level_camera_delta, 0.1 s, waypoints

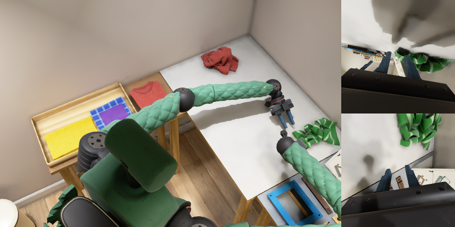R 553 1528 822, 51 82 26, 73 -57 38, 36. L 554 1581 1026, 39 55 -74, 89 1 46, 36. Base. Camera 1620, -3 82 57, 100 4 0

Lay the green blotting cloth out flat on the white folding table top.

R499500500500500500500 L505520485498500499494 B500500500
